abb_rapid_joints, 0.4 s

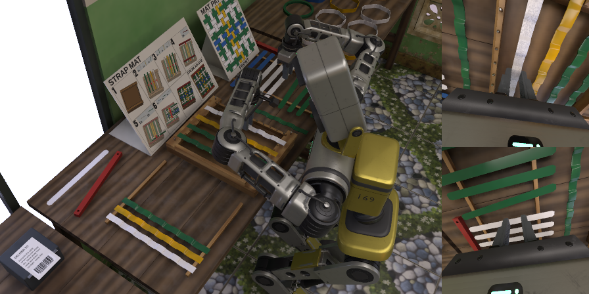R joints 95 101 -76 120 -81 107 -145, 274 -442 88, 0 0 -100, 26 97 0, 25. L joints 102 -16 -91 73 102 -90 74, 348 -168 58, 0 0 -100, 25 97 0, 18. Torso joints 234. Base. Camera 83 899 1206, 21 -62 -76, -95 -32 0
T_ROB_R: MoveAbsJ [95.5,101.4,-76.2,120.2,-81.0,107.0,-145.0], vmax, fine, tool0;
T_ROB_R: g_MoveTo 24.6;
T_ROB_L: MoveAbsJ [102.0,-16.4,-90.8,73.0,102.1,-89.6,74.5], vmax, fine, tool0;
T_ROB_L: g_MoveTo 18.4;
Set_torso [234.2];
Set_base [0.0,0.0,0.0];

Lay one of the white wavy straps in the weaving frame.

T_ROB_L: MoveAbsJ [101.6,-16.1,-91.2,73.6,101.8,-89.1,74.7], vmax, fine, tool0;
T_ROB_L: g_MoveTo 13.5;
